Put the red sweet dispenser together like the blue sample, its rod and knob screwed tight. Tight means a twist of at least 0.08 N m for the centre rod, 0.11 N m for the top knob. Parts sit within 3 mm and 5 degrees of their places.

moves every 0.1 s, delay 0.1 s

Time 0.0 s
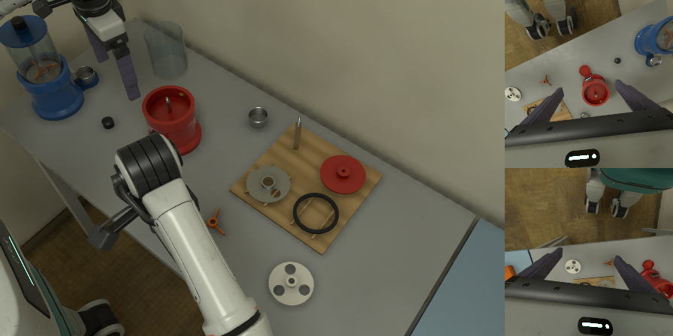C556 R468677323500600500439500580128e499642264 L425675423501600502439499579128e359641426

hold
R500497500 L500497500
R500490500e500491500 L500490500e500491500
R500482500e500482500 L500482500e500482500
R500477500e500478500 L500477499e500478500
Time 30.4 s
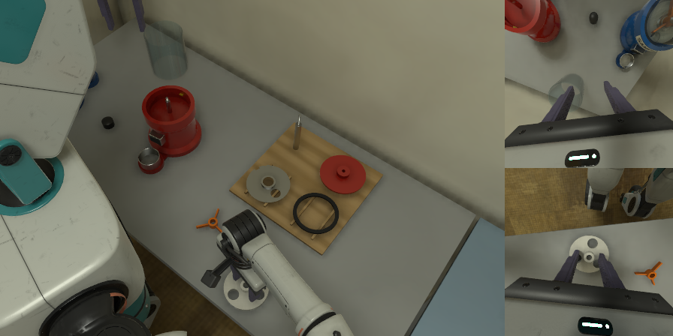C556 R493747336500600500440500580048e530666272 L412705500499600501400499508074e359644448

hold
R500500500
hold
R500500500500500500460 L500500500500500500460
R500500500500500500460 L500500500500500500460
R500500500500500500460 L500500500500500500460
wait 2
R500500500501500500473 L500500500500500500471
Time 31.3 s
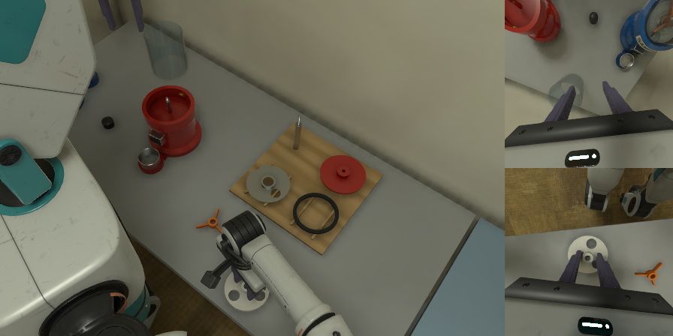C556 R493748336500600500440500580027e530666272 L412705500499600501400499508057e359644448

hold
hold
R500500500 L501500499
R500495500 L503498495
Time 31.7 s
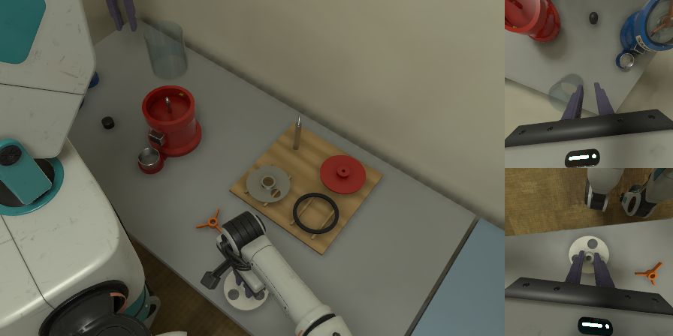C556 R493748336500600501440500580024e530666271 L412705500499600501400499508028e359644448

R501487500 L505495488
R502474502 L510493477
R505464505 L514493467
R511461513e504477508 L517493458
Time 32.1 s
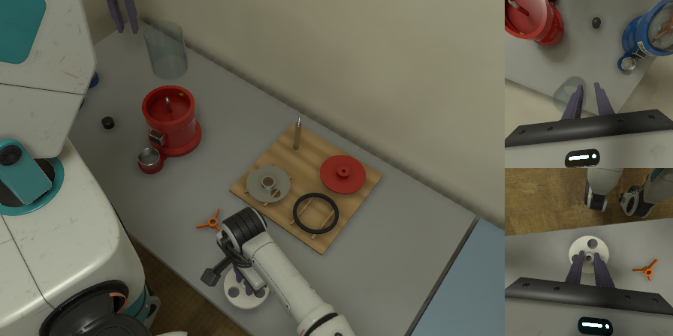C556 R494741336500600501440499580024e531663271 L415703494499600501400499508028e358644448

R517462519 L520493452
R520470522499500500500 L520496449
R521480522 L519499449
R516489517 L520501450
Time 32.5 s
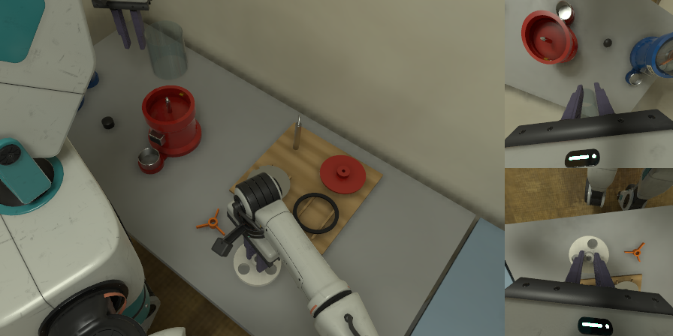C556 R500726343500600500440500580024e532654275 L423701474499600502400499508028e354644447

R510496511 L521502450499500500500
R506499505 L522502449e513495504
L522503449e517493505
L521505449
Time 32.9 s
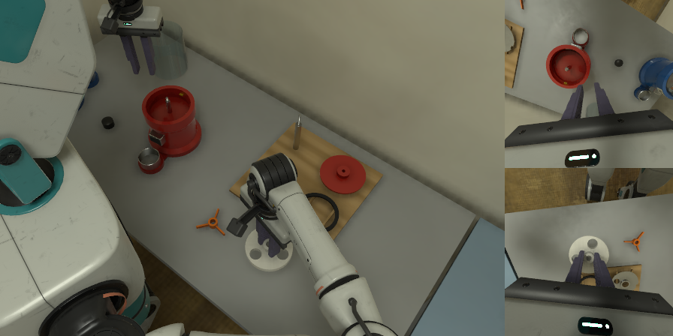C556 R505723349500600500439500580024e532653278 L432701452499600502400499508028e358643448

L521507450
L521509451
L521511451
L520514451
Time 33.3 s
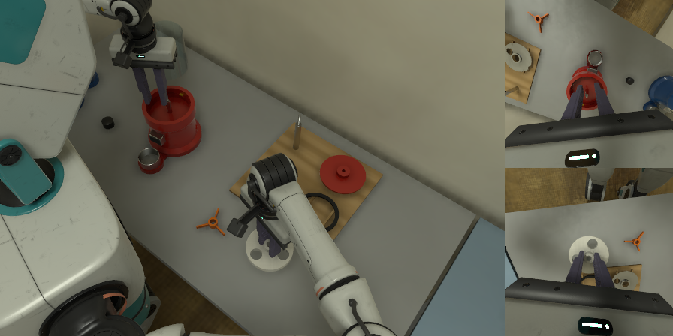C556 R506723349500600500440500580024e532653278 L442704430499600502400499508028e370642451

L519517452e540498502
L519521455
L518523458
L514526467
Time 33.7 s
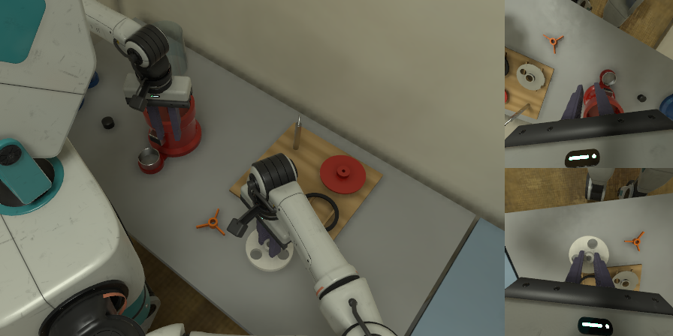C556 R506723348500600500440500580024e532653278 L450712409499600502400499508028e388641452

L510526477
L506520487
L502513495
L501507499
